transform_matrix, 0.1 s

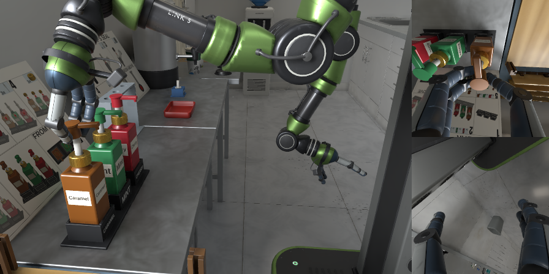R 16 -206 604, -65 -15 -75, 70 -52 -50, 126, tips 0 -75 146, 12 74 147, -12 74 147. L 642 374 995, 20 -7 -98, 8 100 -6, 12, tips 0 15 144, 12 -16 144, -12 -11 145. Base. Camera 348 871 1217, 12 -91 -41, -99 -12 -2
right matrix: 0.312 0.695 -0.648 0.016 0.844 -0.516 -0.148 -0.206 -0.437 -0.500 -0.747 0.604; gripper: 0.126; thumb: 0.000 -0.075 0.146; index: 0.012 0.074 0.147; middle: -0.012 0.074 0.147
left matrix: -0.976 0.082 0.202 0.642 0.068 0.995 -0.071 0.374 -0.207 -0.056 -0.977 0.995; gripper: 0.012; thumb: 0.000 0.015 0.144; index: 0.012 -0.016 0.144; middle: -0.012 -0.011 0.145
base: 0.000 0.000 0.000

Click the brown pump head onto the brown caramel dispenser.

right matrix: 0.311 0.694 -0.649 0.017 0.843 -0.517 -0.150 -0.206 -0.440 -0.500 -0.746 0.604
left matrix: -0.979 0.080 0.189 0.639 0.067 0.995 -0.073 0.373 -0.194 -0.059 -0.979 0.978; gripper: 0.000; thumb: 0.000 -0.005 0.134; index: 0.012 0.002 0.139; middle: -0.012 0.002 0.140
